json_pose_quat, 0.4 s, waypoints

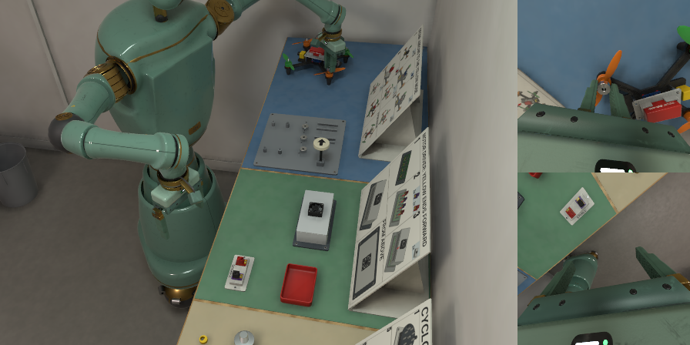R 539 -435 1066, 0 0 -100, 0 -100 0, 110. L 373 515 927, 0 0 -100, -90 43 0, 23. Base. Camera 1234 -983 2006, -46 56 -68, 80 60 -4
{"right": {"position": [0.539, -0.435, 1.066], "rotation": [0.000, -1.000, 0.000, 0.001], "gripper": 0.110}, "left": {"position": [0.373, 0.515, 0.927], "rotation": [0.002, 0.536, -0.844, 0.000], "gripper": 0.023}, "base": [0.000, 0.000, 0.000]}

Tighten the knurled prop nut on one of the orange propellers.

{"left": {"position": [0.372, 0.515, 0.927], "rotation": [0.002, 0.199, -0.980, -0.001], "gripper": 0.020}}
